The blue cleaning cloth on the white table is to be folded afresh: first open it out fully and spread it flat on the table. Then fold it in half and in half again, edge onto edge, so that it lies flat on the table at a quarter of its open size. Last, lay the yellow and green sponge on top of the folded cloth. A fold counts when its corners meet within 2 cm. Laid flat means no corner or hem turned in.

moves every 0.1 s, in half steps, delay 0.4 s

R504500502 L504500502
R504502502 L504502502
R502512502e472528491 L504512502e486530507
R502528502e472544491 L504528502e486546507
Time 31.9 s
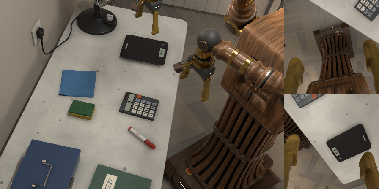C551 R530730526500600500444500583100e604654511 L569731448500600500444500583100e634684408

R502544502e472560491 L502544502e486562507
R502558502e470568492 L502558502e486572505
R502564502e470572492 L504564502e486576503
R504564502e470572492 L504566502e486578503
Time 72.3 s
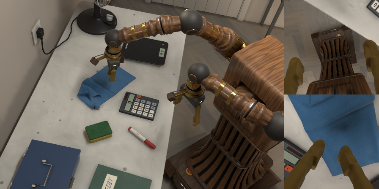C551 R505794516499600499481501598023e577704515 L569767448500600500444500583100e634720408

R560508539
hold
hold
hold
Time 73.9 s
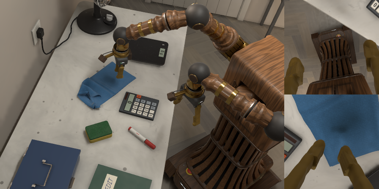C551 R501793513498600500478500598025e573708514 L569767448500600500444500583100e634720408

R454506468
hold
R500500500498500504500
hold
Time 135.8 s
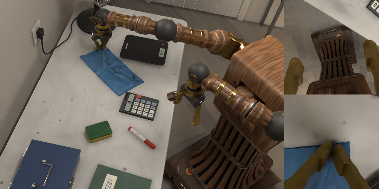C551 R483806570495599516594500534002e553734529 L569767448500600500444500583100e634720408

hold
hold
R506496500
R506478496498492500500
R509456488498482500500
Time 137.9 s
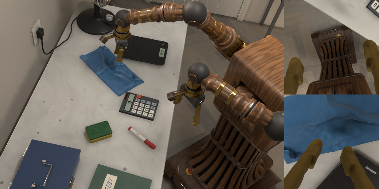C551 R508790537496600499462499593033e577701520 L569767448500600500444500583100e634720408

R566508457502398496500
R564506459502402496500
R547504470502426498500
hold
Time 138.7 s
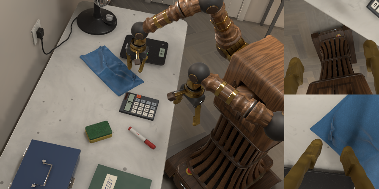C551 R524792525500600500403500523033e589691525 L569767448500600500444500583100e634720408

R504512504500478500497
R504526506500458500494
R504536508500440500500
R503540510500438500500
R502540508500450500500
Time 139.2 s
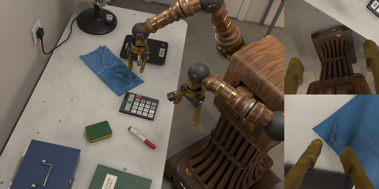C551 R525792524500600500402500521032e589691525 L569767448500600500444500583100e634720408

R502540506500468500500
R504540504500482500500
R504536502
R504526502
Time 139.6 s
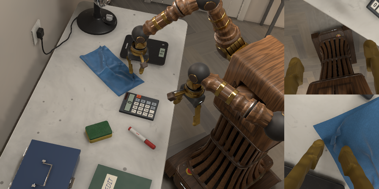C551 R525799526500600500401500487027e585693531 L569767448500600500444500583100e634720408

hold
hold
hold
hold
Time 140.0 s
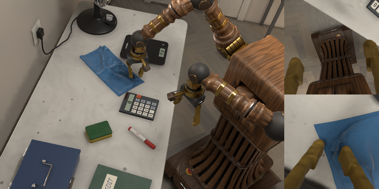C551 R525805526501600500402501479027e581695532 L569767448500600500444500583100e634720408

R500492500500518502500e486516469
R500486496500536502500e492514458
R499482490500550500500e493516448
R499484486500552500473e491518448
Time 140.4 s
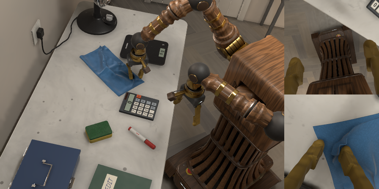C551 R525806526501600500402501479027e581696532 L569767448500600500444500583100e634720408

R499490490500538500500e488520459
Re484518471
hold
hold
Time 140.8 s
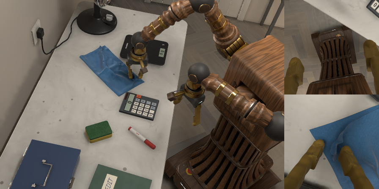C551 R525804524500600500400500501021e582695527 L569767448500600500444500583100e634720408

hold
hold
hold
hold
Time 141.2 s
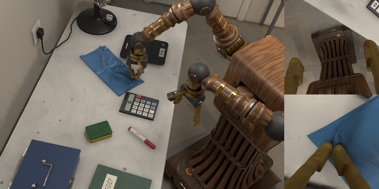C551 R525803524500600500401500510001e583695525 L569767448500600500444500583100e634720408

hold
R504498504
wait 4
R502482500
R504466500
R506448496
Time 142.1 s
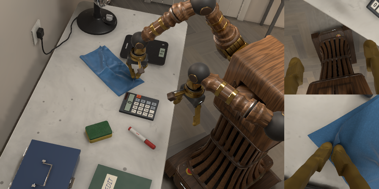C551 R525803524500600500401500510001e583695526 L569767448500600500444500583100e634720408

R510440493500496500500
R513440489
R515448487500494500500
R512466491
R508482496
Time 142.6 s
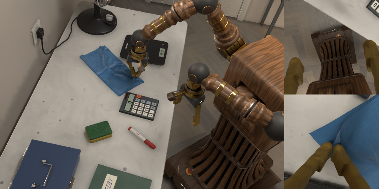C551 R525798523500600500401500510001e587692526 L569767448500600500444500583100e634720408

hold
hold
hold
hold
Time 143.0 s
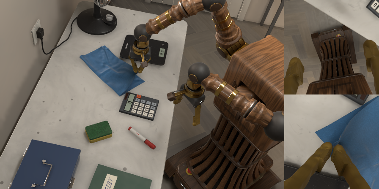C551 R527791521500600500400500508001e591690526 L569767448500600500444500583100e634720408

R512516503500498500500
R520534505500496500500
R528554507e465524484
R530562506e461528482
R526562507e457530482
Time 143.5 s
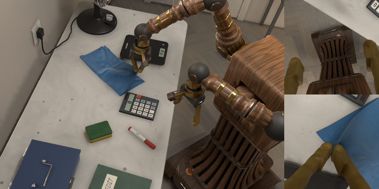C551 R527791521500600500400500507001e591690526 L569767448500600500444500583100e634720408

R520554505e457530484
R514540505e459530484
R508528504
hold
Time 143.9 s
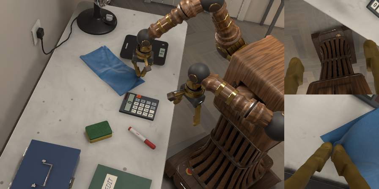C551 R532801522500600500400500506001e589691525 L569767448500600500444500583100e634720408

R504506502
hold
hold
hold
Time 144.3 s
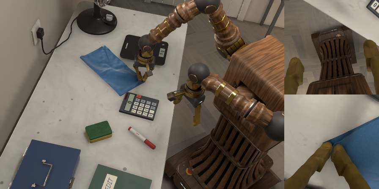C551 R533806522500600500400500506001e586693525 L569767448500600500444500583100e634720408

R502498502500500500514
hold
hold
R502500502
hold
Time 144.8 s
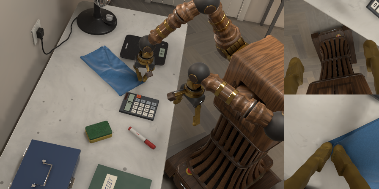C551 R533806522500600500400500506003e586693525 L569767448500600500444500583100e634720408

R512500501
R524498501
R534498500
R538496500500500500507
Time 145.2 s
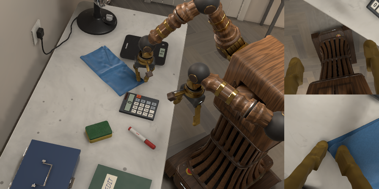C551 R533806522500600500400500506015e586693525 L569767448500600500444500583100e634720408

R534482500
R526464501500500500511
R510440501
R496426502
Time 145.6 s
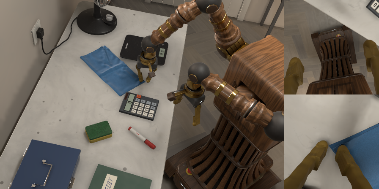C551 R537806522500600500400500506018e588692525 L569767448500600500444500583100e634720408

R490438503
hold
hold
hold
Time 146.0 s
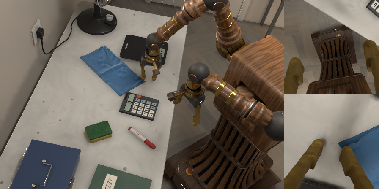C551 R539797522500600500400500505029e595688526 L569767448500600500444500583100e634720408

hold
R463498516500526500503
R424498532500552500504e426546468
R392500544500574500500e404564465
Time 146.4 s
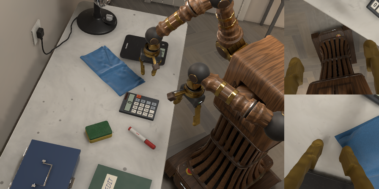C551 R538795522500600500400500506029e597687526 L569767448500600500444500583100e634720408

R380500550500582500500e396574469
R378500550500584502500e395582475
R378502550500582502500e393590483
R382520548500566502500e390600494
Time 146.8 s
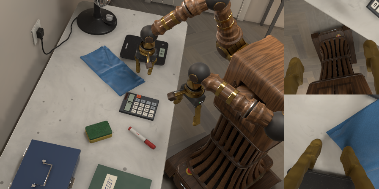C551 R529794526501600500404501527033e590691524 L569767448500600500444500583100e634720408

R390538544500548502503
R418558532500528502500
R449566521
R477556511
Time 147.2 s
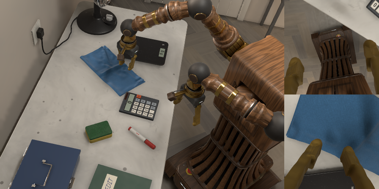C551 R509795533501600500425501567033e576702523 L569767448500600500444500583100e634720408

R492540504
hold
hold
R504502502
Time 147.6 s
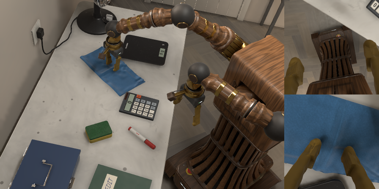C551 R497805537501600500434501575036e565713525 L569767448500600500444500583100e634720408

hold
hold
R504504502500500500490
R504506502500500500490
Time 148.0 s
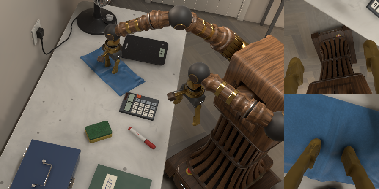C551 R497807538500600500434500575036e564714526 L570767448500600500444500583100e634720408

R504506502500500500490
R504504502500498500490
R504504502500498500490
R504504502500500500492
R504502500500500500494
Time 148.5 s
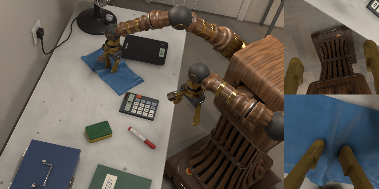C551 R497807538500600500434500575022e564714526 L570767448500600500444500583100e634720408

hold
R504500500500500500495
hold
hold
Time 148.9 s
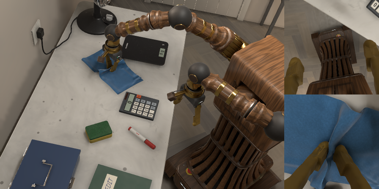C551 R497808538500600500434500575004e564714526 L569767448500600500444500583100e634720408

hold
hold
hold
hold
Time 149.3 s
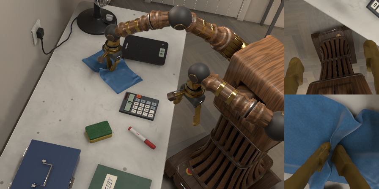C551 R497808538500600500434500575002e564714525 L569767448500600500444500583100e634720408

hold
hold
hold
hold
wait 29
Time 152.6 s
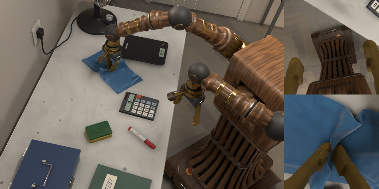C551 R497808538500600500434500575002e564714525 L569767448500600500444500583100e634720408

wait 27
R504484502
R502464502
R492440508
R483424517
R470416532
R462414542
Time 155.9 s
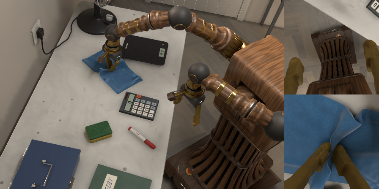C551 R497807538500600500434500575002e565713526 L569767448500600500444500583100e634720408

R453412552
R451418559
R464440546
hold
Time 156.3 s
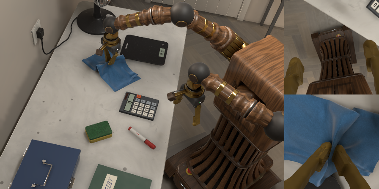C551 R493795540500600500434500575002e565711529 L569767448500600500444500583100e634720408

hold
R504496504500500500500
hold
hold
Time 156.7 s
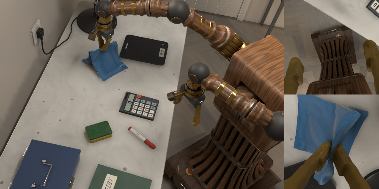C551 R486783548500600500434500575002e562715536 L569767448500600500444500583100e634720408

hold
hold
R504500500
R504500498
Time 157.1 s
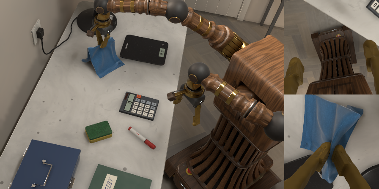C551 R485782549500600500434500575002e562715537 L569767448500600500444500583100e634720408

hold
R504500498
hold
hold
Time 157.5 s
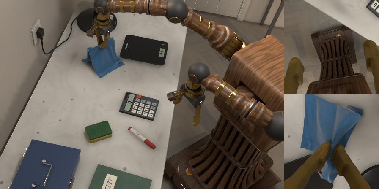C551 R485782549500600500434500575002e562715537 L569767448500600500444500583100e634720408

hold
hold
hold
hold
hold
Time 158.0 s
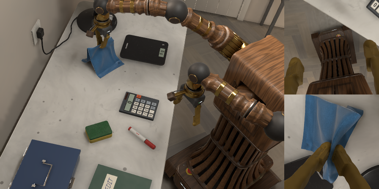C551 R485783549500600500434500575002e561715536 L569767448500600500444500583100e634720408

hold
hold
hold
hold
hold
